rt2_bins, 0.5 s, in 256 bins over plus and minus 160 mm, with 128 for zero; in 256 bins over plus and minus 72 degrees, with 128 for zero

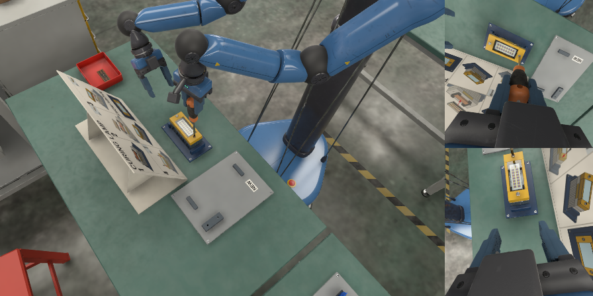R 513 -296 952, 0 57 -82, 100 0 0, 68. L 523 -98 1076, 1 -1 -100, -19 98 -1, 31. Base. Camera 844 347 1824, -35 -34 -88, -76 65 5

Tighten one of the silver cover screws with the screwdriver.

0 128 128 128 128 128 128 71 128 128 130 128 128 128 254 128 128 128
